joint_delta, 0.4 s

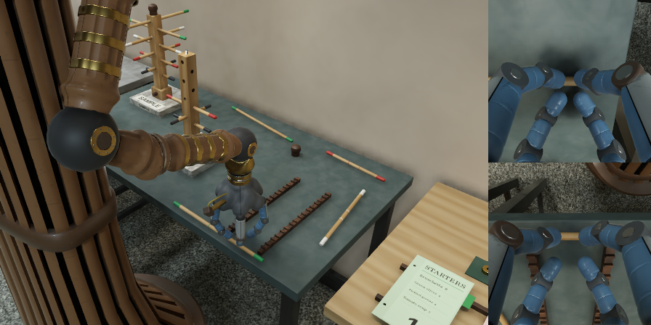R joints -12 -43 20 110 14 -69 -43, 181 -371 815, 0 0 -100, 82 58 0, 36, tips 0 -28 179, 28 0 179, 0 28 179, -28 0 179. L joints -85 -32 82 70 35 -68 -66, 464 561 786, 0 0 -100, -55 84 0, 20, tips 0 21 177, 21 0 176, 0 -19 176, -20 0 177. Torso joints 657. Camera -573 -856 1657, 70 44 -56, 53 -84 1

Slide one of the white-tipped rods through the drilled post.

R500500500500500500500501i501500500m500500500r499500500 L492502503485500513498506t500502501i502500502m500496502r498500502
